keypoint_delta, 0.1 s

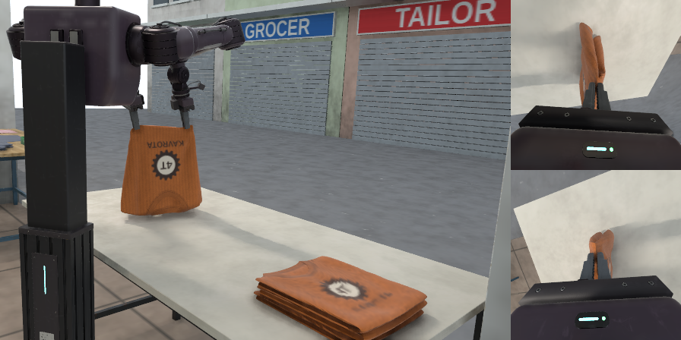R -273 161 1859, 12 96 26, 56 15 -81, 6. L -445 161 1742, 12 96 26, -56 -15 82, 4. Base. Camera 524, 1 18 98, 100 -5 0

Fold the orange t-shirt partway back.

R500500500503500496498499504 L500500500498499503503500496 B500500500
